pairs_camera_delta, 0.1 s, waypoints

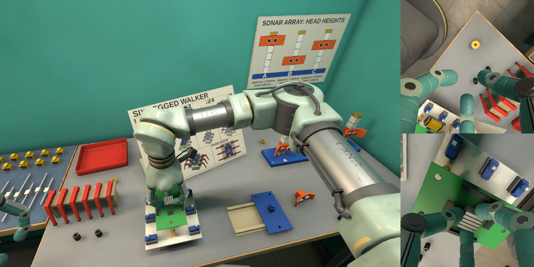R -87 178 541, -1 79 61, 22 60 -77, 19, tips 0 -13 145, 18 9 146, -17 9 146. L -358 203 359, 0 78 62, -99 -8 11, 28, tips 0 23 147, 19 -11 147, -19 -11 147. Base. Head -13 38. Camera 606, 0 -79 -62

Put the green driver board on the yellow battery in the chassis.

R: position x=+0 y=+5 z=+4 rotation rx=-2.0 ry=+0.1 rz=+0.6 grip=-14 thumb thumb_x=+0 thumb_y=+7 thumb_z=-4 index index_x=-15 index_y=-5 index_z=-7 middle middle_x=+16 middle_y=-5 middle_z=-8 | L: position x=+0 y=+0 z=+0 rotation rx=+0.1 ry=+0.0 rz=+0.2 grip=-1 thumb thumb_x=+0 thumb_y=+1 thumb_z=+0 index index_x=+0 index_y=-1 index_z=+0 middle middle_x=+0 middle_y=+0 middle_z=+0 | base forward=+0 left=+0 turn_left=+0.0 | head pan=-1.0 tilt=+0.0
